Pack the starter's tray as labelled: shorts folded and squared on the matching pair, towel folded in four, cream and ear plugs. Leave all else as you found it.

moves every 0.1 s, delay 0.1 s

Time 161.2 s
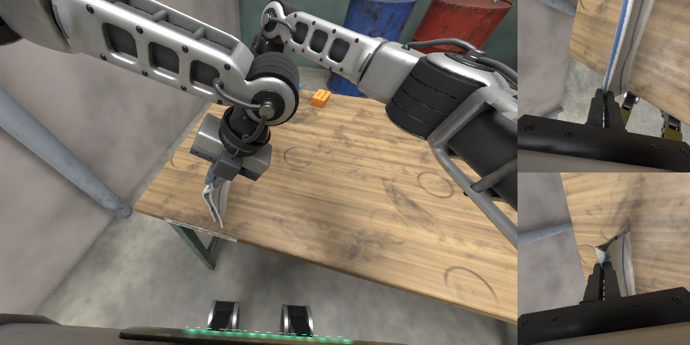C551 R484576365453588506587548489004e555532305 L477576305452588506587548489004e436505306 E503552

R507507501 L507508500
R507508501 L508508500
R508509501 L508508499
R510510501 L509509499
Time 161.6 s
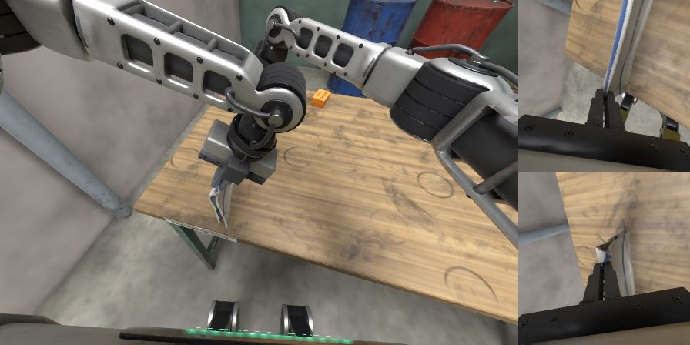C551 R487579365453588506587548489004e558534305 L480579305452588506587548489004e439507307 E503552

R511511501 L510510500
R512511500 L511511500
R512511500 L512511500
R513511500 L513511500
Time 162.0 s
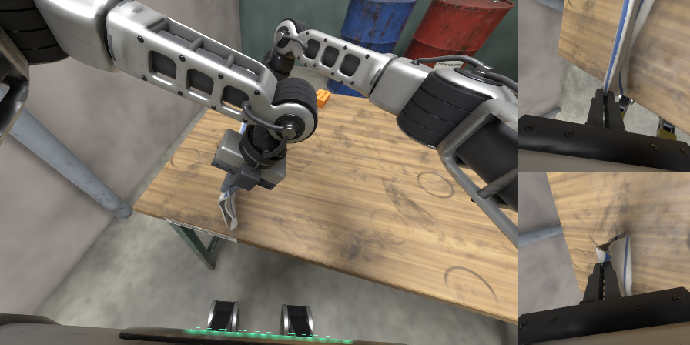C551 R492584365453588506587548489004e562537304 L485584305452588506587548489004e445510308 E503552

R514511499500500499500 L514512499500500499500
R515511499 L515512499500500498500
R516511499500500498500 L516512498500499497500
R517511499500500497500 L516512498500499497500
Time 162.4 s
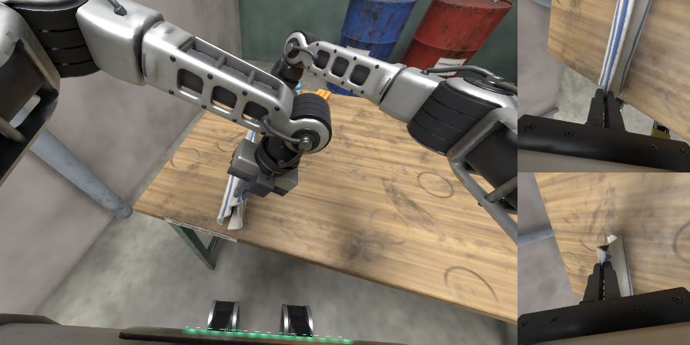C551 R498589365454589506588547489004e567539303 L491589305454589506588546488004e451514309 E503552

R517511499500500496500 L517511498500500496500
R516512498500499496500 L518511498499500496500
R517512498499499496500 L518511498499500496500
R518513498499500496500 L517512498500500496500
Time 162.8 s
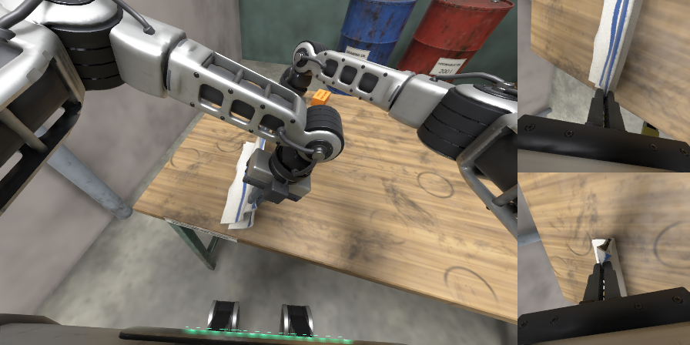C551 R506594364459591505590542489004e571540303 L499594304458591505590542488004e456518309 E503552

R517513499500500496500 L517512498500500496500
R516513500500500496500 L516511498500499496500
R515512499500500497500 L515511497500500496500
R515511498500500497500 L514511497499500497500
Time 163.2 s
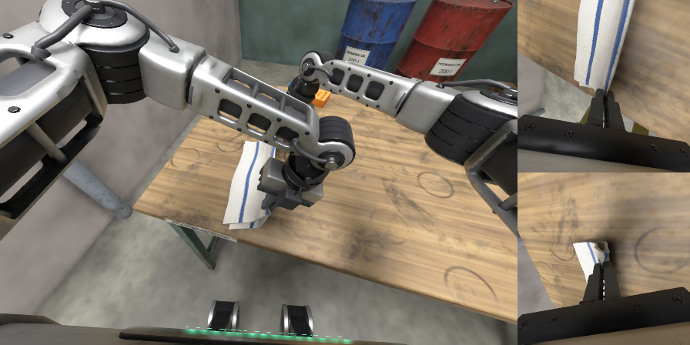C551 R513599364464593504592537488004e574542301 L506599303464593505592537489004e460522309 E503552

R515510498500499497500 L514512496499500497500
R514510499500499497500 L514512497500500497500
R513511499500500497500 L513512498500500497500
R513511499500500497500 L512511498499500497500
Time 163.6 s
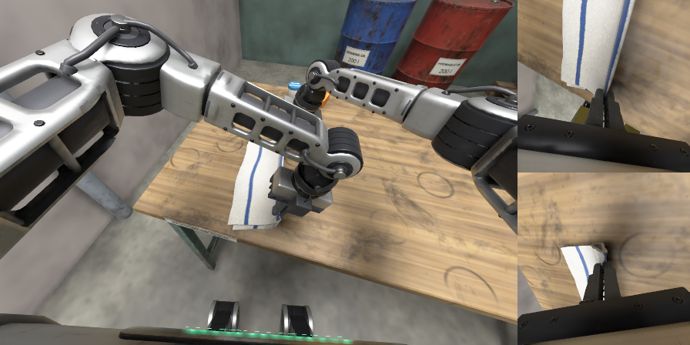C551 R519604363467594504594533489004e577543300 L512604302467594505594533488004e464526308 E503552

R512510499500500497500 L512510498499500497500
R511509499 L511509498
R510509500500500498500 L509508499500500498500
R509509500500500498500 L508508499
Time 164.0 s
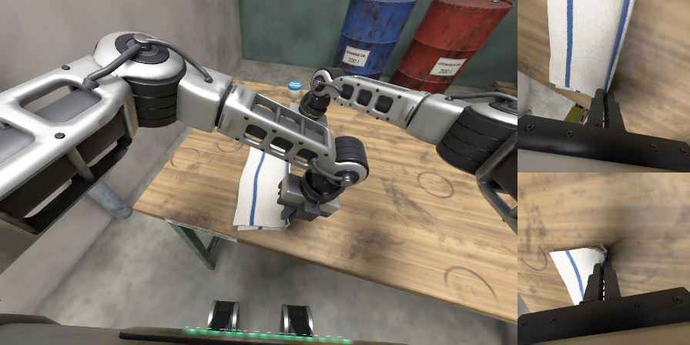C551 R524608362470595504595530488004e579545300 L517608302470595504594530488004e467529307 E503552

R507508500500500498500 L507507498499500498500
R507507500500500498500 L506506498499500498500
L504504499
R501501500
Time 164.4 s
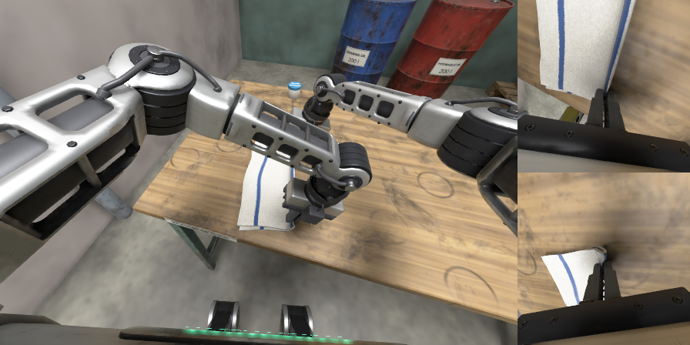C551 R527612362472596503595528488004e579546299 L520611301472596503595528488004e469531306 E503552

hold
hold
R500500501500500499514 L500499499500500499515
R500499500500500499511 L500500499500500499510
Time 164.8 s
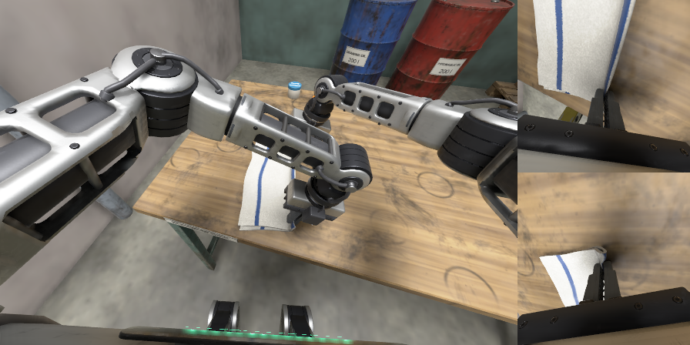C551 R527612362473596504595528488018e579546299 L520612301473596503595528487019e469531306 E503552

hold
hold
R500500500500500500514 L500500501500500500514
hold
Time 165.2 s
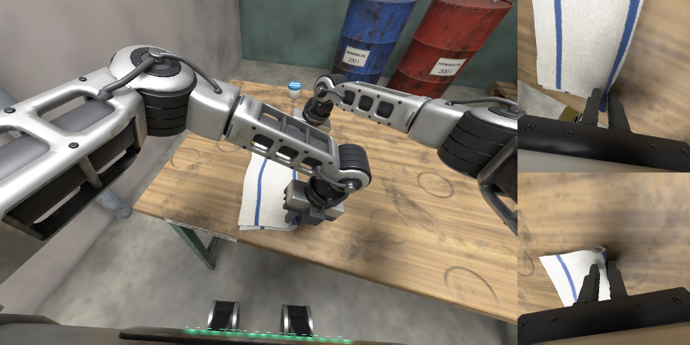C551 R527611362473596504595527488018e579545299 L520612301473596503595527487017e469531306 E503552

L500499500
hold
R500499499500500500504 L501499500500500500505
R501496499 L502496500
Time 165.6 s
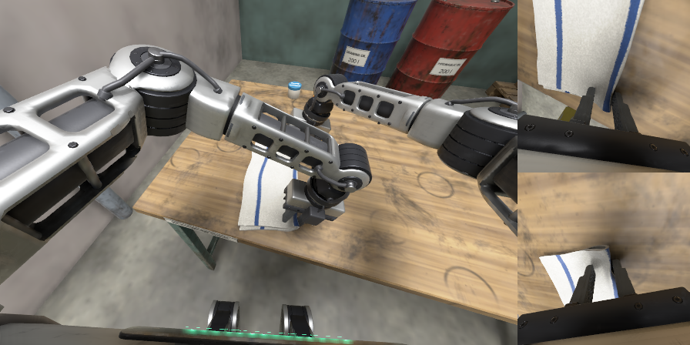C551 R527611362473596504595527488033e579545299 L520611301473596503595527488033e469531306 E503552

R502492500500500500503 L503491499500500500503
R503486500 L504486499
R505482499500500500503 L506483499500500501503
R507482499 L506483499
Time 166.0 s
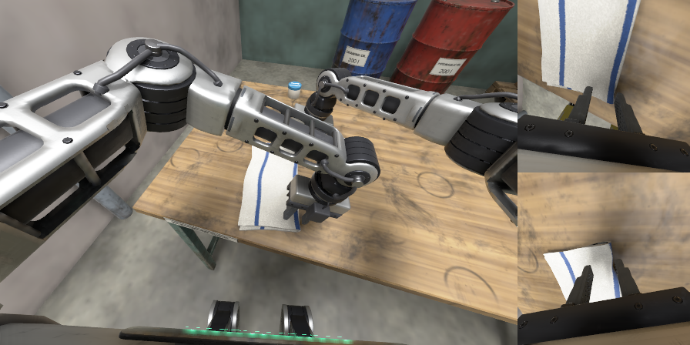C551 R529606362473596504595527488039e582543299 L522606301473596503595528487039e470528306 E503552

R506485499499501500503 L505485500500500500500
R504491499499503500500 L502490501499503498500
R503496499498506500500 L500495502499507497505
R503499498498509500500 L496497503499509497500
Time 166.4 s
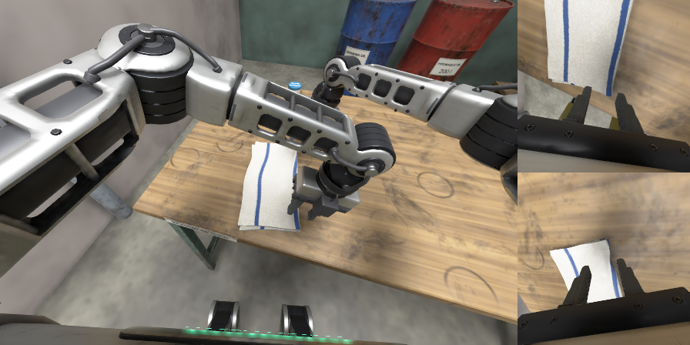C551 R531601361473596504595527483042e584541298 L523601301475597504595525483044e469526306 E503552

R503499497498510500504 L493497504498510497500
R502499496498510499500 L489497505498510497500
R502499496497510499500 L487497506498510496504
R502499495497510500500 L485496507498510496500
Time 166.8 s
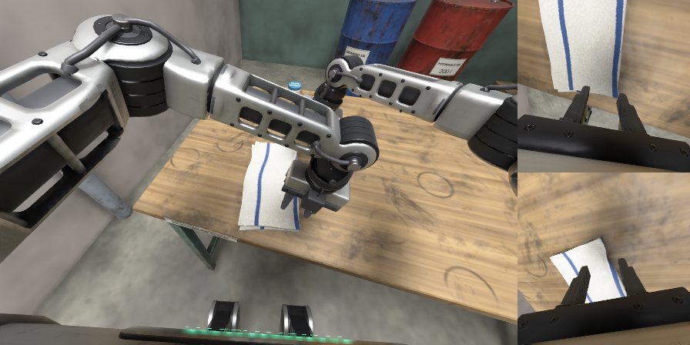C551 R532601360475597504591525468046e586540298 L519600303481598505593520468048e461524309 E503552

R501500494498510500504 L482496508498510497500
R501500494498510500500 L481499507498510497500
R500499493498510500500 L480501507498510497504
R500499492498509499500 L480500507498510497500
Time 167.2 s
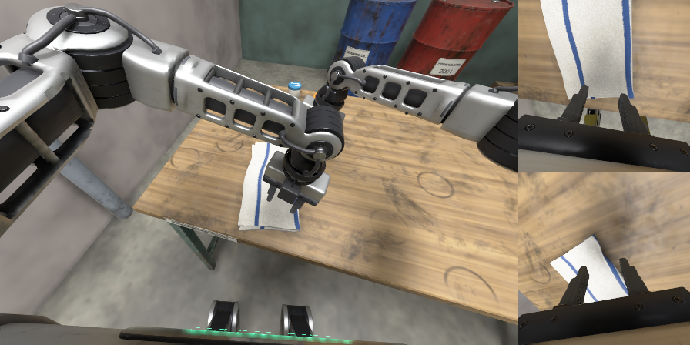C551 R532601357475597505585524453050e589540296 L511599306486599505587514453052e450523310 E503552

R500499492497509499505 L481499507498510497500
R501500493497510500500 L481498508498510496500
R501500493498510500500 L481498509498510496504
R500500492498510499500 L482498509498510497500
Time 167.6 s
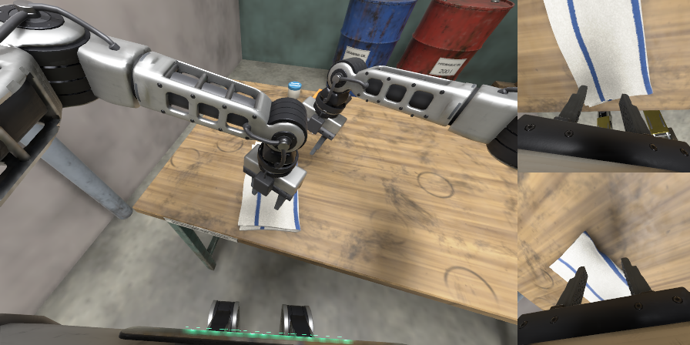C551 R533600353477597505577522441055e591539295 L502598310493600503580508440056e437523310 E503552

R499499492498510499504 L485499508498510497500
R499499492497510500500 L488499507498510497500
R500499493497510500500 L490500507498510496504
R499500493498510500500 L493500506499511496500
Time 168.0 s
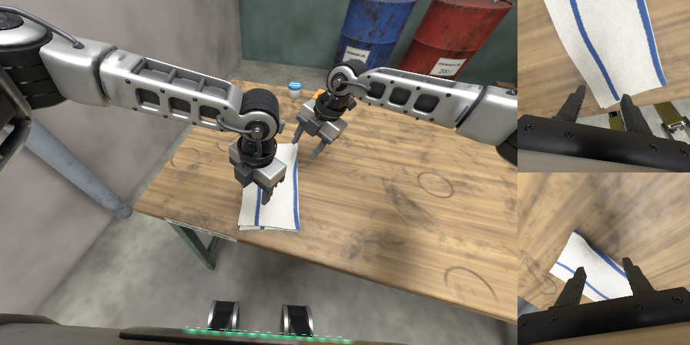C551 R532600350478597505567519428059e593539294 L497598313498600501570502428060e428523309 E503552

R498500492498510500500e503496499 L495500506499511497500
R498500492497511500500 L498501506500511497500
R498500493497511500504 L499501506501511496500
R497502493497511500500 L499501506501511496500
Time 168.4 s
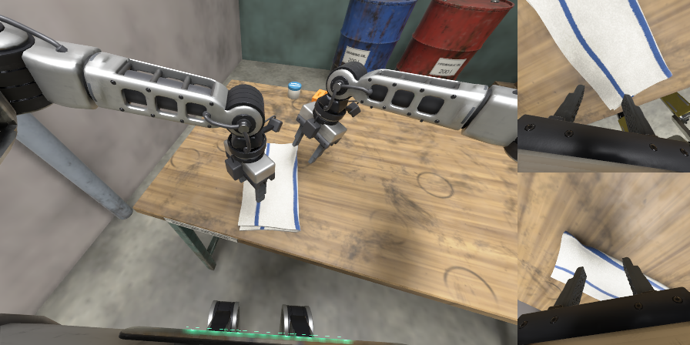C551 R531600347479598505555516418063e594538294 L495598316504600501556499417060e424524307 E503552

R496502493497511500497 L500501507501511496500
R496501493497511500500 L500502508501511496500
R495501493497511501500 L500502509501511495500
R494501492497511501500 L501502510502511495500
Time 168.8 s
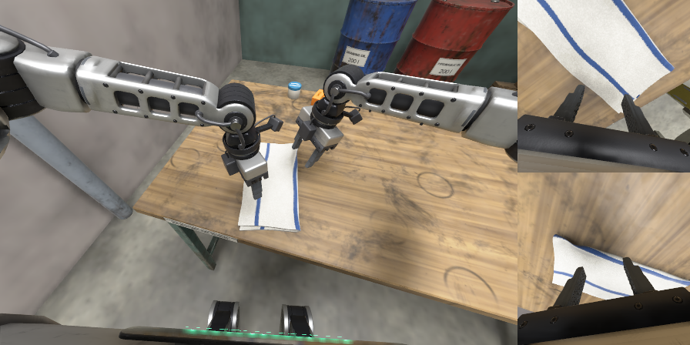C551 R530601344480598504540512409060e594538294 L495599319511599501541497409060e421526306 E503552

R494502492497511500500 L501502510502512496500
R493502492497511500500 L501503510501512496500e497502498
R492502492498511500500 L501503511501511496500
R492502492498511500500 L502503511501511496500
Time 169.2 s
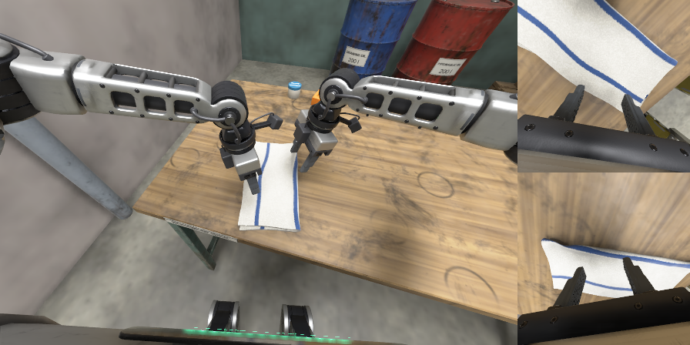C551 R527601340480598504524508403060e594538294 L496600324517599501524497403060e419527306 E503552

R493502492497511500500 L502503512501511496500
R493503492497511501500 L502504512501511496500
R494503492497511501500 L503505511502511496500
R494503491497511500500 L503505511502512495500
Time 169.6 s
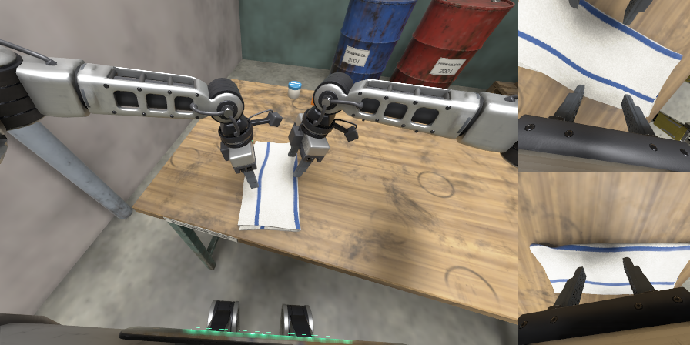C551 R524602337480598503507504400060e593539294 L497601329523597499507498400060e419530306 E503552

R492502491497511500500 L503505512501512495500
R491502491497512500500 L503505512501511496500
R492503492497511500500e497499502 L503505512502510496500
R495502495 L502503507501507498500
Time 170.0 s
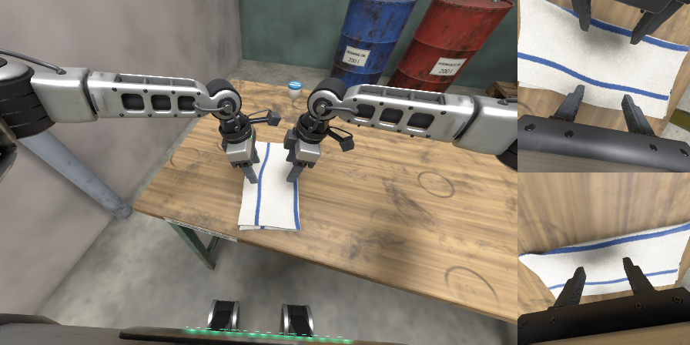C551 R520603333481598502489500401060e592540295 L498603334529596497490500401060e419533306 E503552

R498500499500502500500
L501499500500500500500
L500500500
R500500500
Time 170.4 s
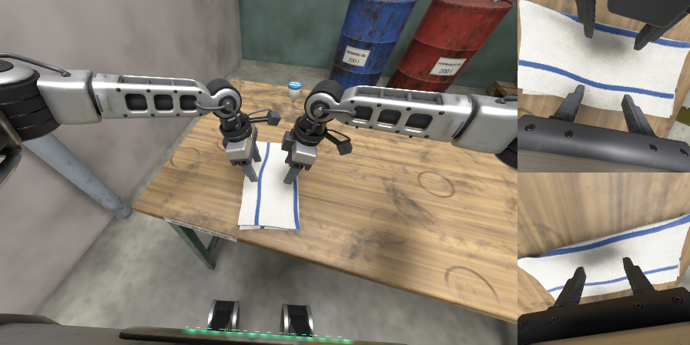C551 R520603333481598502488500401060e592539295 L499604335529596496488500401060e419534306 E503552

R500502500 L500503500
R501504500 L501505500
R501507500 L501506500
R501508501 L501507501
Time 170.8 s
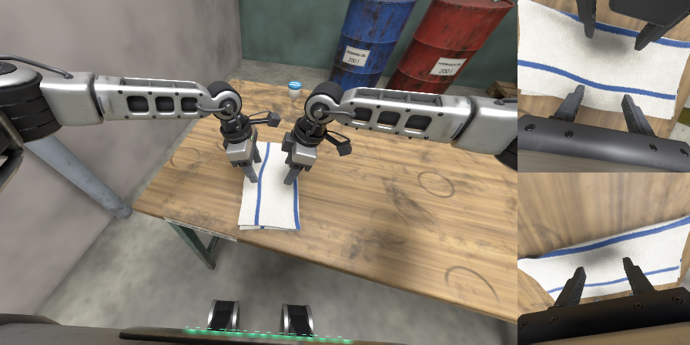C551 R520605333481598502488500401060e592540295 L499605335529596496488500401060e420535306 E503552

R501509501 L501508501
R501510501 L501509501
R501509501 L501509501
R501508501 L502509501
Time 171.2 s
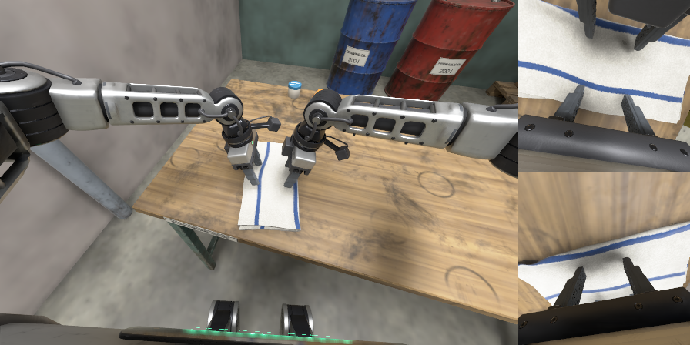C551 R520609333481598502488500401060e591542295 L499609335529596496488500401060e421537306 E503552

R501508500 L501509500
R501508500 L500508500
R500507500 L500507501
R500506501 L501505501
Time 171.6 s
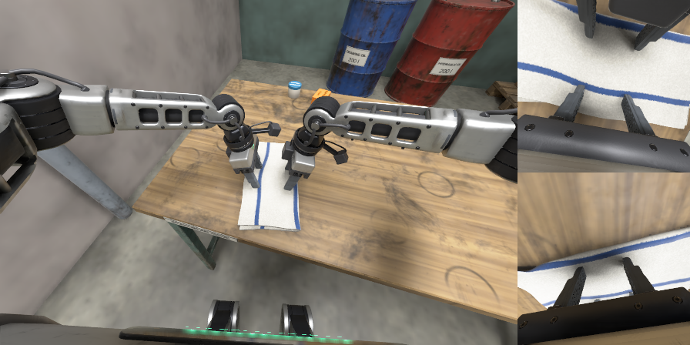C551 R521612333481598502488500401060e591544294 L500613335529596496488500401060e422539306 E503552

L500503501
hold
hold
R500501500500500500490 L500502500500500500490
R500502500500500500490 L500503500
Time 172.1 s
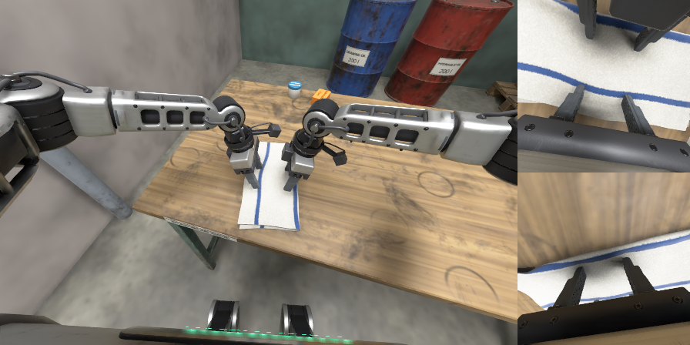C551 R521613333481598503488500401060e591544294 L500613336529596496488500401055e422539306 E503552

L500503500
hold
R500502500500500500490 L500503500500500500490
R500502500500500500490 L500503500500500500490
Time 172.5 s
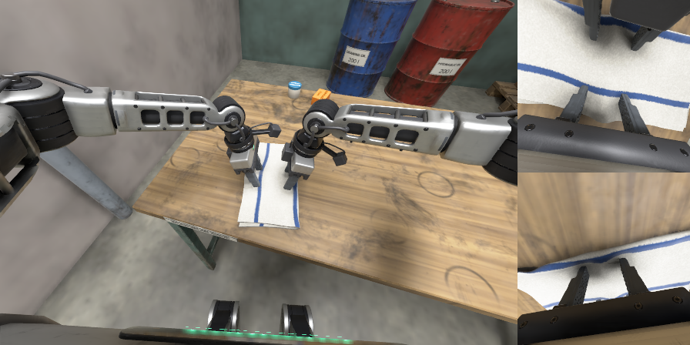C551 R521613333481598503488500401040e591544294 L500613336529595496488500401041e422539306 E503552

R501502500499500500503
hold
hold
hold
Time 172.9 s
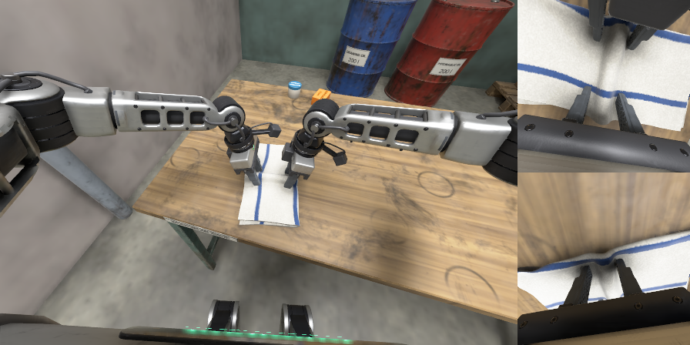C551 R521613334480598502488500401040e591544294 L500613336530595497488500401040e422539306 E503552

R500502500500500500490 L500502499500500500490
R500502500500500500490 L500502499500500500490
L499503499500500500504
hold
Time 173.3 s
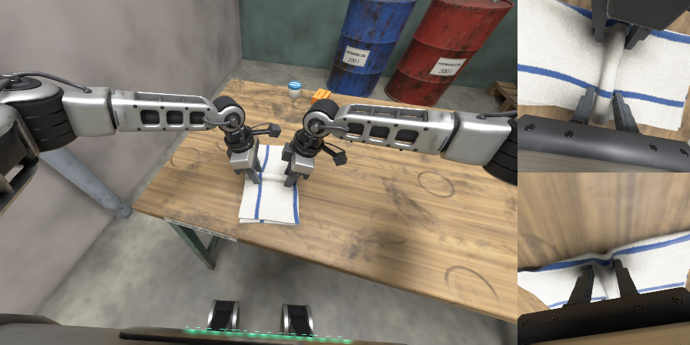C551 R521613334480598502488500401033e591544294 L500613336530595497488500401032e422539306 E503552

R500502499500500500490 L500503499499500501490
R501502499500500500490 L500503500
R501503499
hold
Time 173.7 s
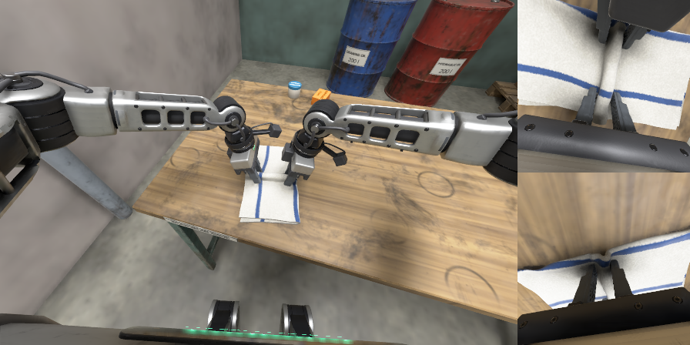C551 R521613333480598503488500401024e591544294 L500613336529596496487500401025e423539306 E503552

hold
R501503500499500500490 L499503500500500500490
R501503500499500500490 L499503500500500500490
hold
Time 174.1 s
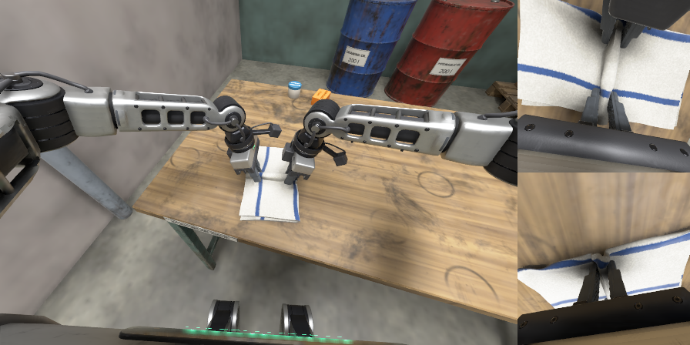C551 R521613334480598502488500401015e591544294 L500613336530595496487500401015e422539306 E503552

hold
R501503500500500499493 L499503499500499500492
R501503500500500499493 L499503500500499500492
hold
hold
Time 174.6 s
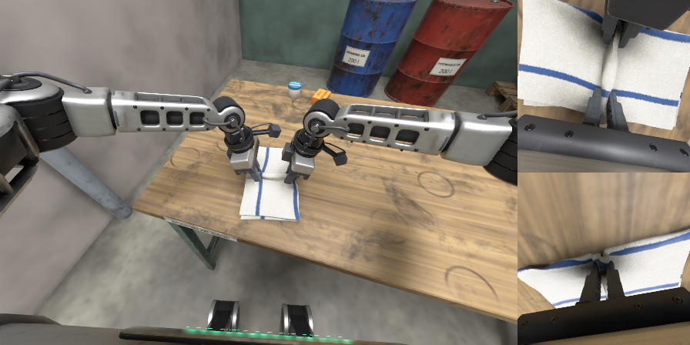C551 R521613334480598503488500401011e591544294 L500613336530595497488500401011e422539306 E503552

R501504500500500500495 L498503500500500501495
hold
L499503500499500501495
L499503500499500500495
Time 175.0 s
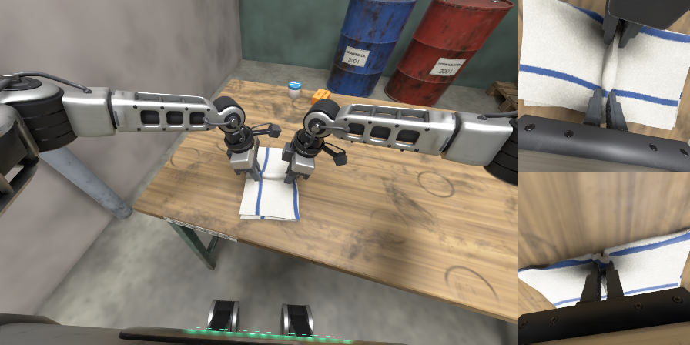C551 R521613334480598503488501401010e591544294 L500613336530595496488500401008e422539306 E503552

hold
hold
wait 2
R501500500 L499500500
R501496499 L499496500
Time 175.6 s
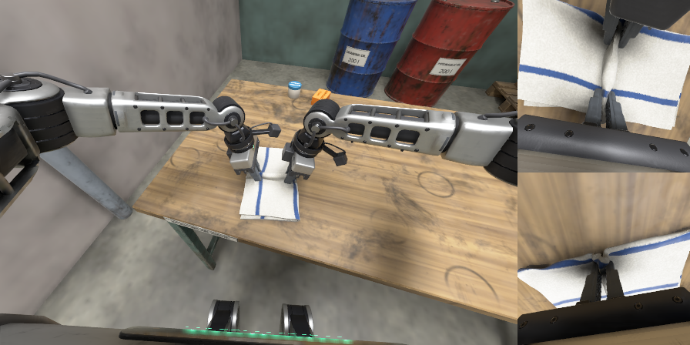C551 R521612333480598503488500401010e591544294 L500613336530595496488500401008e422539306 E503552

R501493500 L499492500
R501490500 L499489500
R501488500 L499488500
R501488500 L499487500
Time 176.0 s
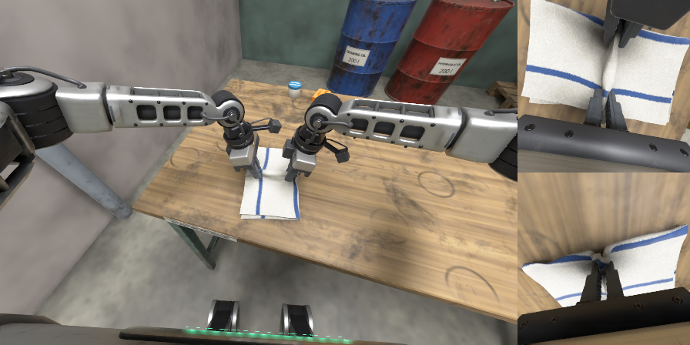C551 R521608333480598503488500401009e592542294 L500608335530595496488500401008e421537306 E503552

R500487499 L499486500
R500486499 L498485501e499488501
R500485499 L498484501
R500485499 L499485500
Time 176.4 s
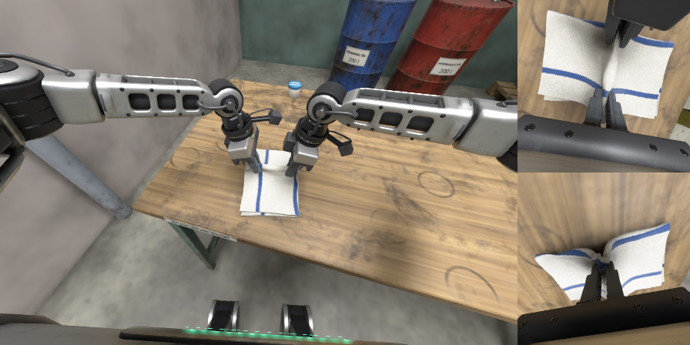C551 R520602333480598503488500401009e593540294 L500602335530595496488500401008e420533306 E503552

R501484499 L499485499
R502482500 L499483500
R502481501 L500482501
R502481502 L500482501
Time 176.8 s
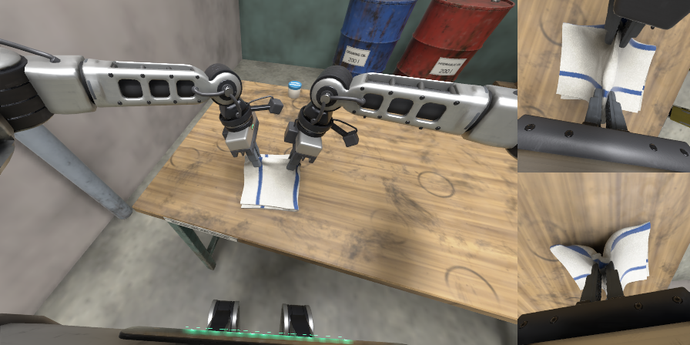C551 R520595333480598503488500401009e594536294 L500595335530595496488500401008e419529306 E503552

R502480503500499499500 L499480502501500501500
R501479503 L499478504501499501500
R501478503500499500500 L500478504
R503479504501498500500e500485501 L501479504501499500500
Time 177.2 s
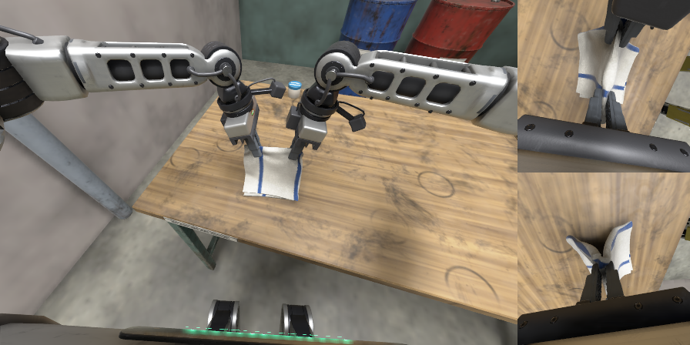C551 R521586334480598503489501401009e593532295 L500586336529596497489500401008e419525306 E503552

R503480506501498499500 L501479504501498500500
R502481507501498499500 L500480504501498500500
R502483507501498500500 L500482504502498500500
R502484507501497500500 L501483505502497500500
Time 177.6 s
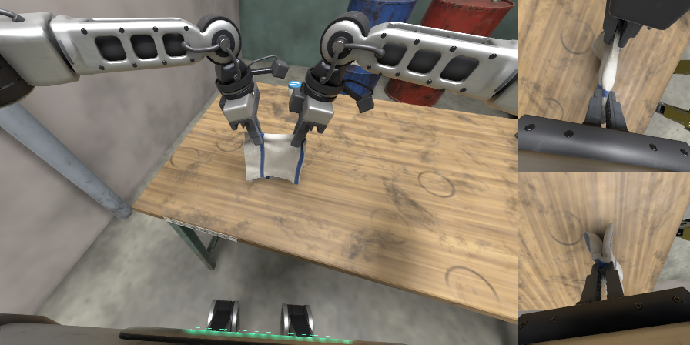C551 R521577337480598504492502400009e593527295 L501577338530595500491503400008e420521306 E503552

R503485508502497499500 L502484507502497500500
R503486510503497499500 L502485508502497500500
R503487512503496500500 L502486509503496500500
R503488514503495500500 L503487510503495501500
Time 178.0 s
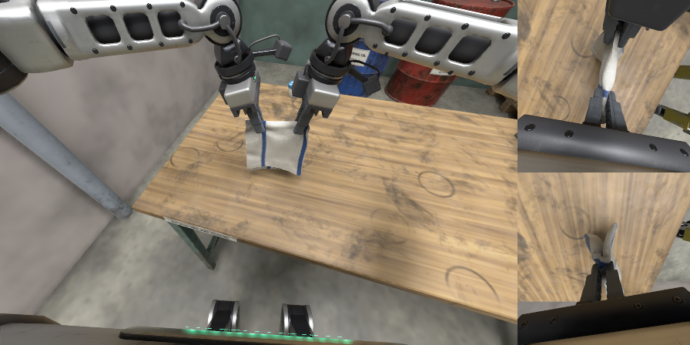C551 R522571341480598506496506400009e592524296 L502571341530595504496506400008e421518306 E503552

R504488515504494499500 L504488512504495501500
R505489516505494499500 L504489513505495500500
R506490516505494500500 L504490512505495500500
R506492516504495500500 L503491512504494500500
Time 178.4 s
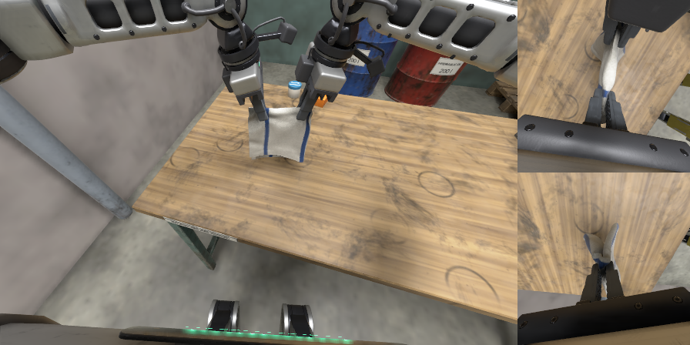C551 R524566348479597510504512401009e591522296 L503566346529595512504512401008e423515306 E503552

R506493515504495500500 L503492512504494500500
R505493515505494500500 L503493512504495501500
R505494515505495500500 L503494512504495501500
R505495515504495500500 L503495511504495501500
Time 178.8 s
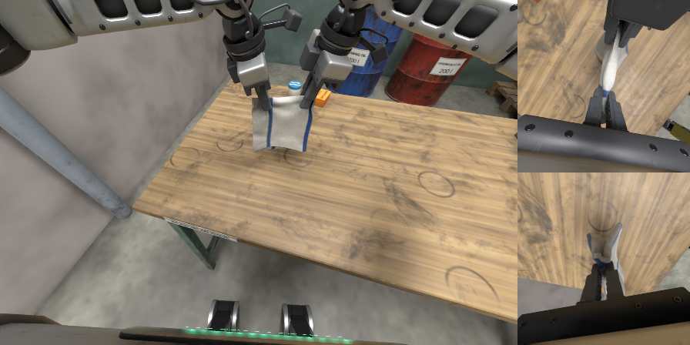C551 R526564354478596514511517402009e590522297 L505563351528594519511517402008e426513307 E503552

R504495514504495500500 L502495510504495501500
R502496512504496500500 L502496509504496501500
R502498508 L501498506
L500499502501499500500
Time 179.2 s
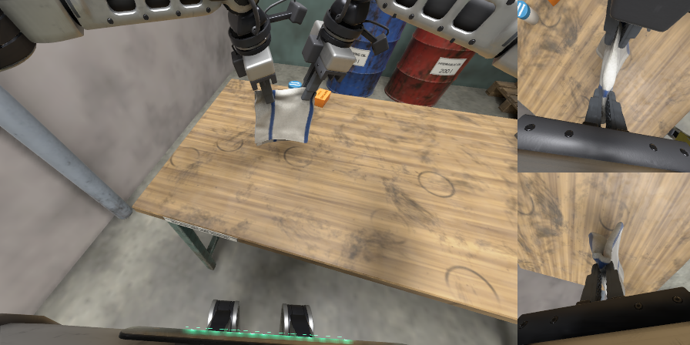C551 R527562359476596517516521404009e589521297 L506561355526593525516521404008e429511307 E503552

hold
L499500500
hold
hold
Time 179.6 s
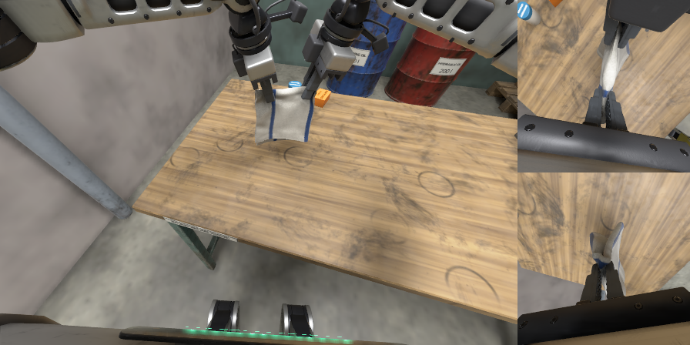C551 R527562359476596517516521404009e589521297 L507561355526593525516522404008e428511307 E503552

hold
hold
hold
hold
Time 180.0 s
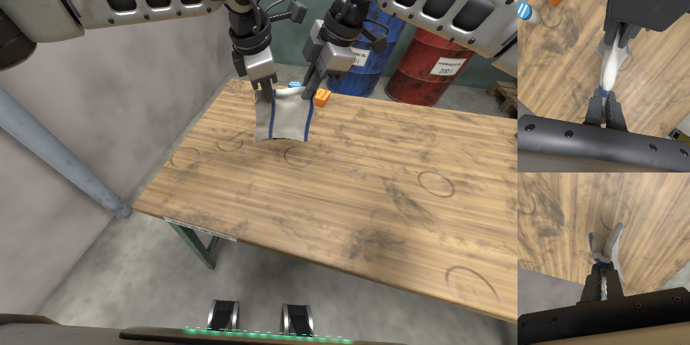C551 R527562359476596517516521404009e589521297 L507561355526593525516522404008e428511307 E503552

hold
hold
hold
hold
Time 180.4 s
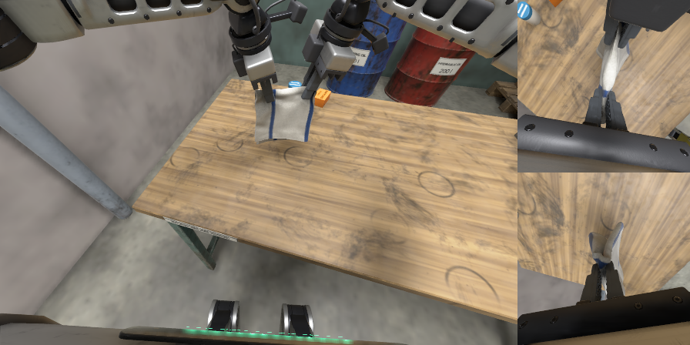C551 R527562359476596517516521404009e589521297 L507561355526593525516522404008e428511307 E503552

hold
B500500499
B500500495
B500500489
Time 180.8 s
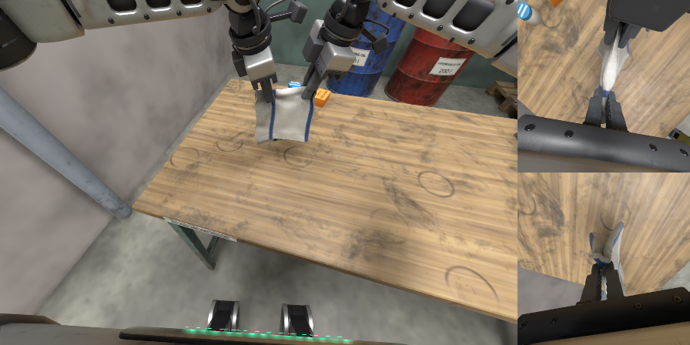C551 R527562359476596517516521404009e589521297 L507561355526593525516522404008e429511307 E503552

B500500483
B500500478
R501500500 B500500472
L500500500 B500500467
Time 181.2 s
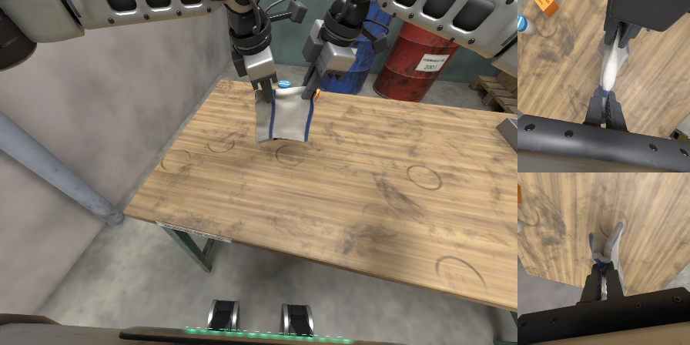C551 R527562359476596517517521404009e589521297 L507561355526593525517522404008e429511307 E503552

B500500462
R502500500 B500500456
B500500451
B500500447
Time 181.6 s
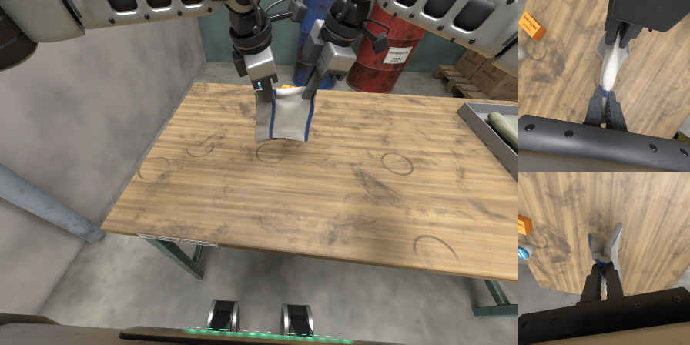C551 R527562359476596517517522404009e589521297 L507561355526593526517522404008e429511307 E503552

L500500499 B500500443
B500500439
B500500434
B500500431
